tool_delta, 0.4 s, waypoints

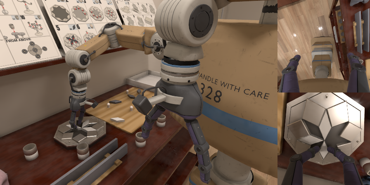R -276 470 709, -17 98 4, -22 0 -98, 20, tips 0 -20 146, 0 17 146. L 66 244 279, 0 100 0, -64 0 77, 126, tips 0 75 146, 0 -74 147. Base. Camera 1276, 0 40 92, 100 -1 0

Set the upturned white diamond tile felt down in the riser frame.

R501500511500501500502t500500500i500502500 L500500500500500500500 B500500500
